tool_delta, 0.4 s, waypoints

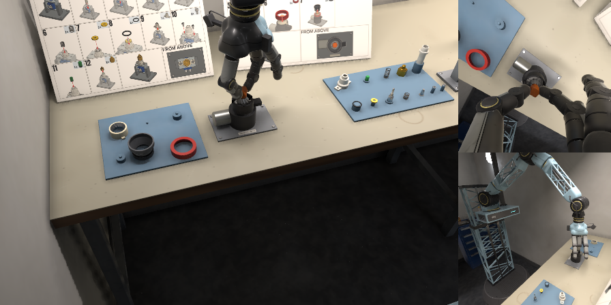R 29 581 755, 0 100 0, 64 0 77, 14, tips 0 -20 175, 30 98 175, 0 17 177, -30 95 176. Base. Camera 693, 0 73 69, 100 0 0

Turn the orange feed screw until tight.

R501500499500500593486t500511496i500500500m500485494r500500500 B500500500
